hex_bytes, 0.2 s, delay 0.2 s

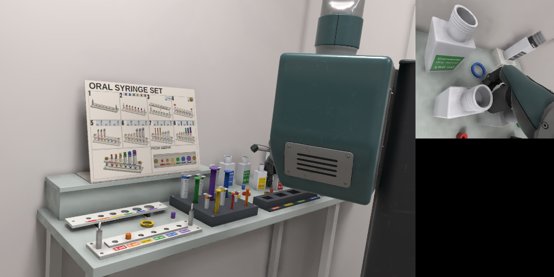R 308 388 1480, 9 100 1, -4 -1 100, 7, tips 15 34 125, 24 59 125, 6 53 125, -10 40 66, -21 39 59. Base. Camera 411, 1 15 99, 100 -10 0

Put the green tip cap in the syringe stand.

7F27C95CB800800800FFF8008008008017E98038008008008008007EF80080D7F1800800800
